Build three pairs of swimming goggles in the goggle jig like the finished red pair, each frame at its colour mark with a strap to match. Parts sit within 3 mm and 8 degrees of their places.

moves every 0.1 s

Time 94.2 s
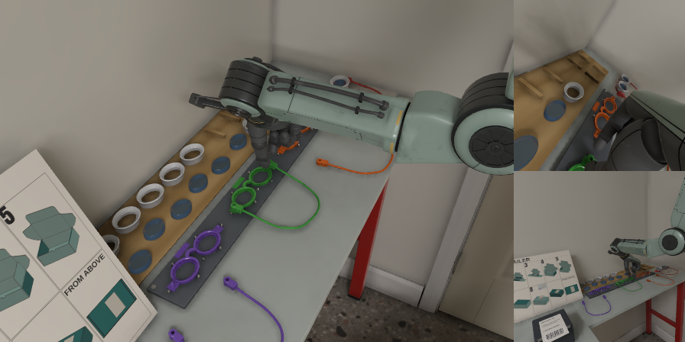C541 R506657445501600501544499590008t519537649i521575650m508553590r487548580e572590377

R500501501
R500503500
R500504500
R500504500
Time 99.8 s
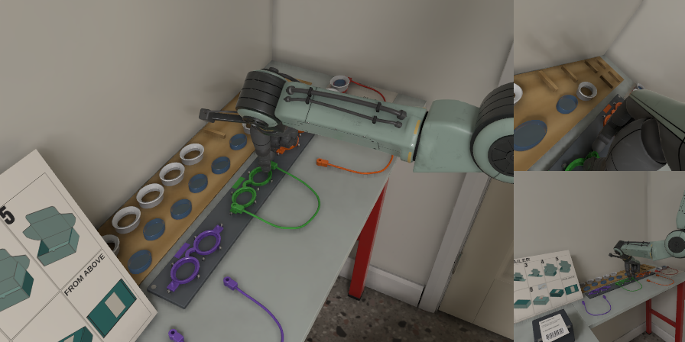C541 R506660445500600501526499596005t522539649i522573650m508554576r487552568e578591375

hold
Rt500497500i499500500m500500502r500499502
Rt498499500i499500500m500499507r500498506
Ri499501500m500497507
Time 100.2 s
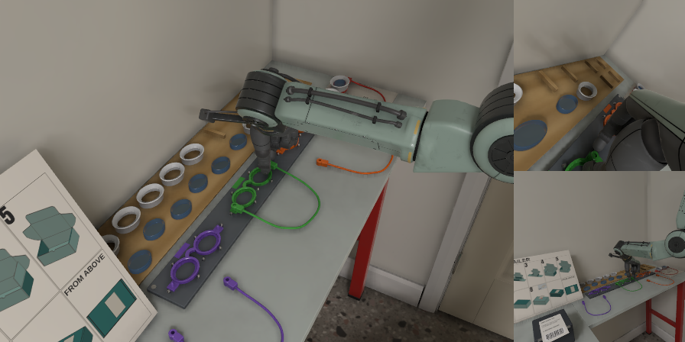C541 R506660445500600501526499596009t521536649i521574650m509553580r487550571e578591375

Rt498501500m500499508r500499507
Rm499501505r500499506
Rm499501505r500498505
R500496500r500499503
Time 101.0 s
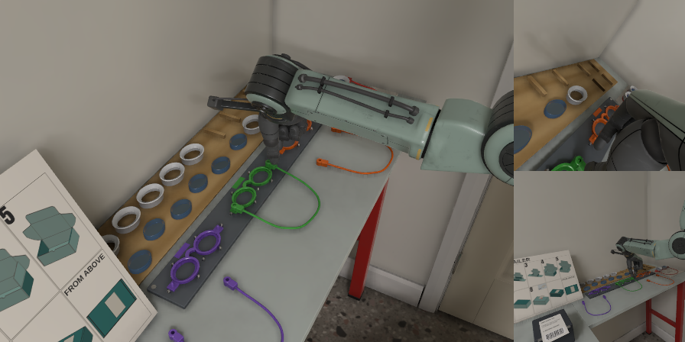C541 R511654447500600501527499596009t519536649i521576650m508552589r487548580e581592374

R529499505499503500500
R531504506500504499500
R531506506501505499500
R528507505
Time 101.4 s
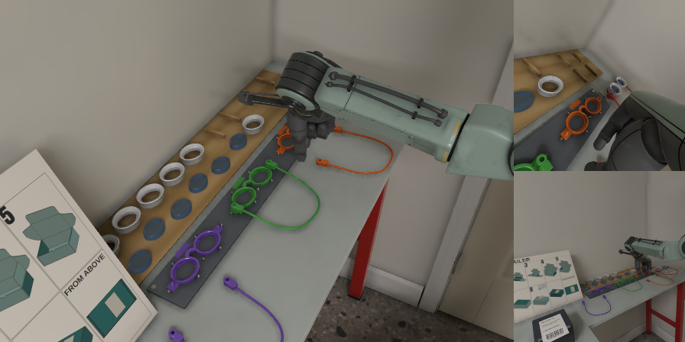C541 R524656449501600500532499595009t519536649i521576650m508552589r487548580e589594371

R523508505500502500500
R517507504
R511505502
R506503501
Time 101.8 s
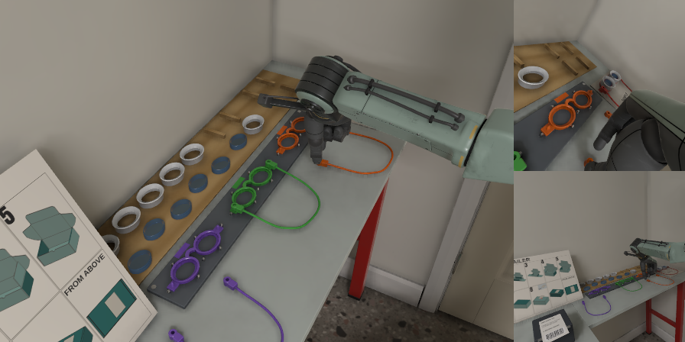C541 R531658451500600500534500594009t519536649i521576650m508552589r487548580e594594368

hold
hold
hold
R500501500
R501502499
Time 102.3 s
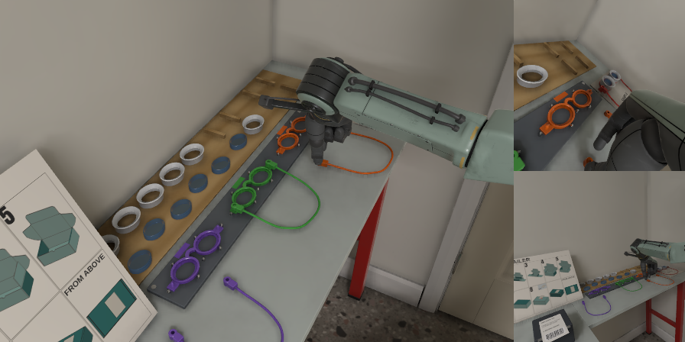C541 R531659451500600500533499594009t519536649i521576650m508552589r487548580e594594368

R501503499
R500504498
R500504498499500500500
R500504499
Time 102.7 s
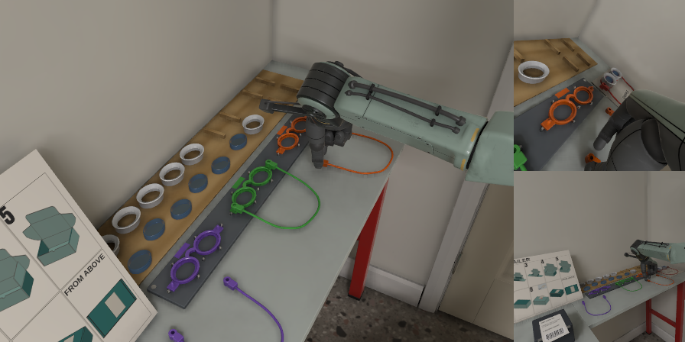C541 R532661450501600500533500594009t519536649i521576650m508552589r487548580e594594368

R500504500
R500505500
R500505500
R500504499
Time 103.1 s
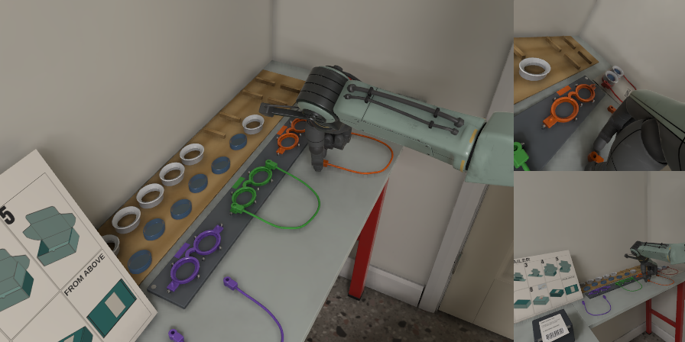C541 R531663450500600500534500594008t519537648i521576650m508552589r487548580e594594368

R500500500
hold
R500500500
hold
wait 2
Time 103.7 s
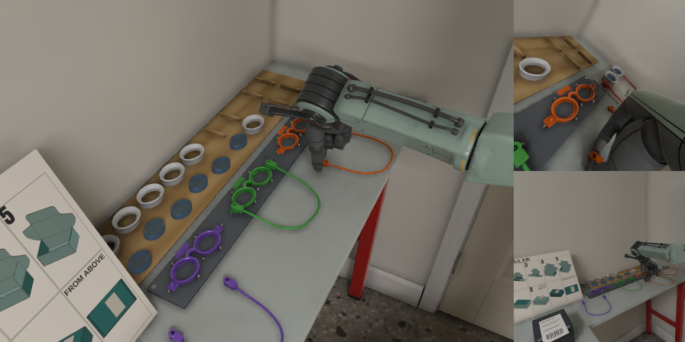C541 R531663450500600500533500594008t519537648i521576650m508552589r487548580e594594368

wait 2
R500501500
Rt500501500
R500502500t501505499i501496499m500500499r500500499
Rt501507498i501493498m500500496r500500496
R500501500t501507498
Rm500500496r500500496
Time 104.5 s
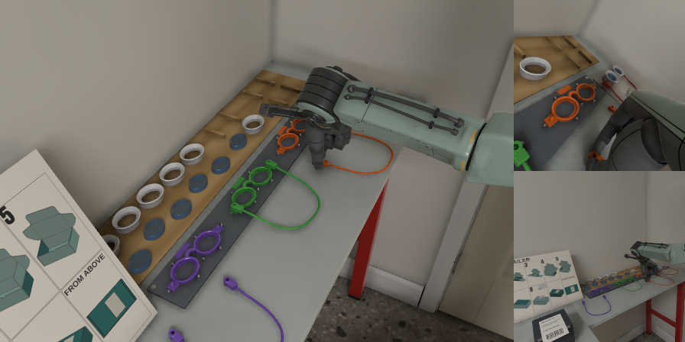C541 R531663450500600499533500594001t520541647i522571649m508553586r487548577e594594368

Rm500500496r500500497
R500501500m500500496r500500497
Rm500500496r500500497
Rm500500496r500501497
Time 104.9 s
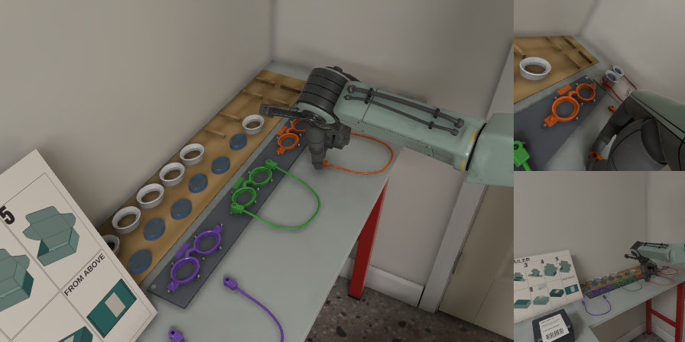C541 R531663450500600500533500594001t520542647i522571649m508553581r487549572e594594368

Ri500497500r500501497
Rm500500497r500501497
Rm500501497r500501497
Rt500504500
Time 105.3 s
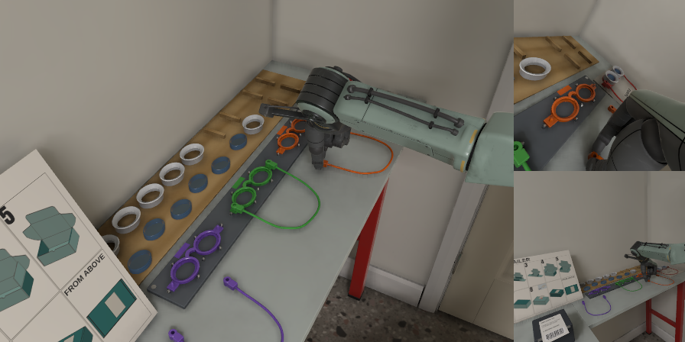C541 R531663450500600500533500594001t520542647i522570649m508553577r487550569e594594368

Ri500497499r500502499
Rr500502499
Rt501505499i501496499
Ri501495499
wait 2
R500497500
R498489500
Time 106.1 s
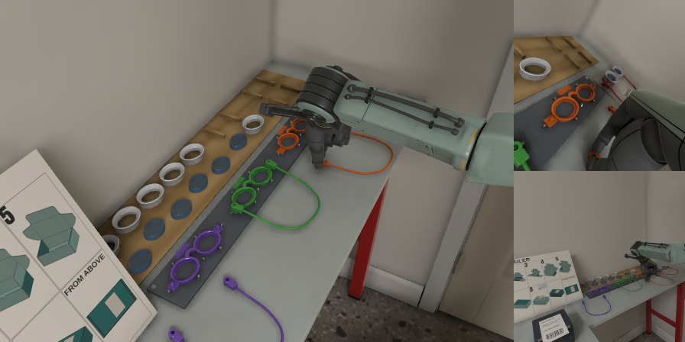C541 R531662450501600499533500594000t520542648i522570649m508554576r487552567e594594368

R490485503500502500500r500499501
R480485507500504500500t500504499m500500501
R473489511500506499500
R471494513500508499500
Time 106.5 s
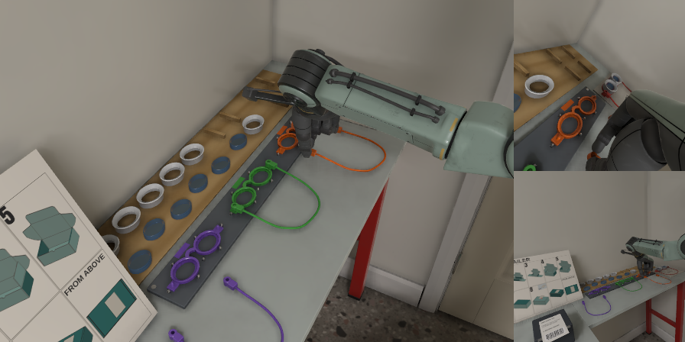C541 R524656452501600500539500592000t520542648i522570649m508554577r487551568e586593373

R473498511500507500500
R477500508500505500500
R484502505500503500500
R490503504
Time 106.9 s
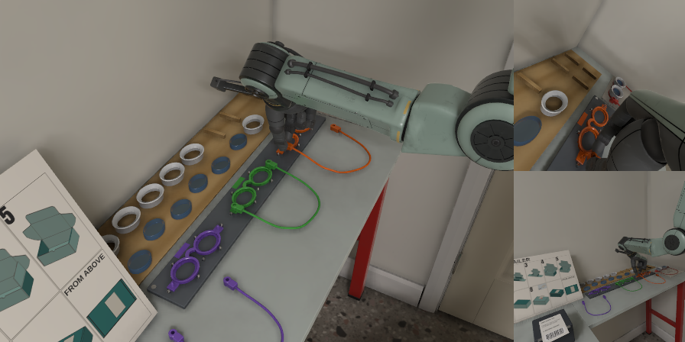C541 R514656456501600500546500589000t520542648i522570649m508554577r487551568e574590380

R494502502
hold
R500500500
hold
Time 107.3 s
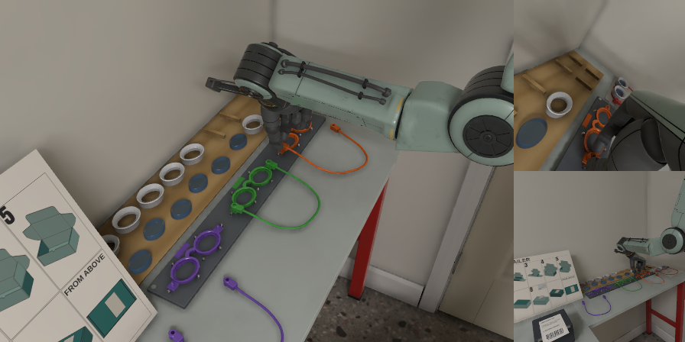C541 R512657457501600500547500589000t520542648i522570649m508554577r487551568e573590381

hold
hold
R500500501
R500501501
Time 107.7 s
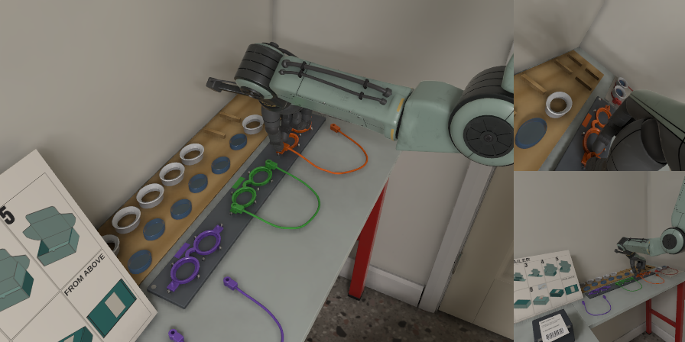C541 R512657457501600500546500589000t520542648i522570649m508554577r487551568e573590381

R500503501
R500504500
R500503500
R500503500
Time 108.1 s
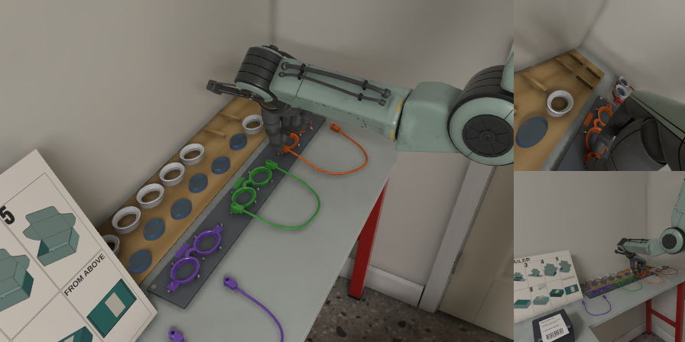C541 R512658457501600500546500589000t520542648i522570649m508554577r487551568e573589381

R500503500
R500503500
R500503500
R500503500
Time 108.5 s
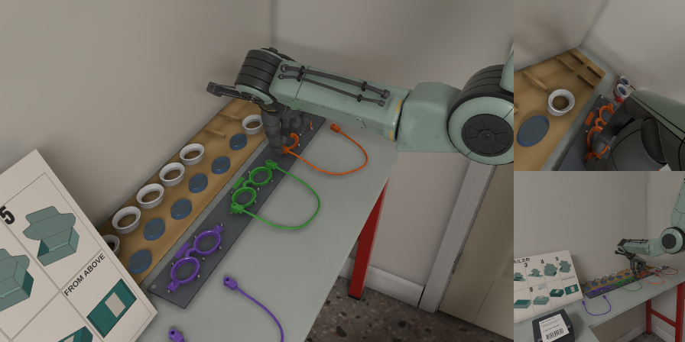C541 R512660457501600500546500589000t520542648i522570649m508554577r487551568e573589381

hold
hold
R501500500
R501499500
R500499500
